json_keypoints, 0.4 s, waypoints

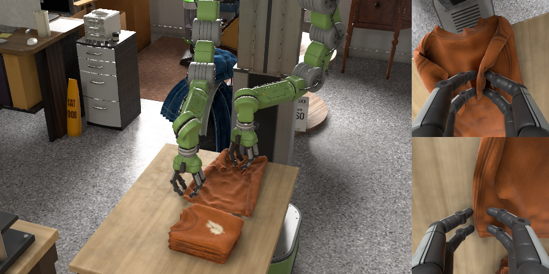R 547 -109 16, 0 1 -100, 0 100 1, 23, tips 18 -20 147, 18 19 147, -18 19 146, -18 -20 147. L 338 26 28, 0 0 -100, 31 95 0, 11, tips 19 14 147, 18 -13 147, -18 -13 147, -18 13 146. Base. Camera 1822 387 1024, -82 -28 -50, -33 94 1
{"right": {"points": [546.7, -110.1, 136.0, 547.1, -130.8, 15.9, 546.9, -88.0, 16.1], "thumb": [18.5, -19.6, 146.5], "index": [18.4, 19.2, 146.6], "middle": [-18.4, 18.9, 146.4], "ring": [-18.4, -19.7, 146.9]}, "left": {"points": [337.3, 25.9, 148.1, 342.3, 40.2, 28.1, 332.7, 10.9, 28.1], "thumb": [18.8, 13.8, 146.7], "index": [18.4, -13.0, 146.7], "middle": [-18.4, -13.2, 146.8], "ring": [-18.4, 12.8, 146.5]}, "base": [0.0, 0.0, 0.000]}

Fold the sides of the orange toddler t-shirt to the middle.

{"right": {"points": [547.3, -106.8, 131.1, 547.0, -116.4, 11.1, 547.0, -96.4, 11.1], "thumb": [18.5, 6.6, 134.1], "index": [18.4, -17.4, 127.4], "middle": [-18.4, -16.8, 128.1], "ring": [-18.4, 17.9, 127.8]}, "left": {"points": [335.4, 20.1, 170.2, 342.8, 42.6, 50.2, 328.0, -3.2, 50.3], "thumb": [18.7, 20.2, 146.7], "index": [18.4, -20.1, 146.5], "middle": [-18.4, -19.3, 146.7], "ring": [-18.4, 19.4, 146.5]}, "base": [-0.1, 0.0, 0.000]}
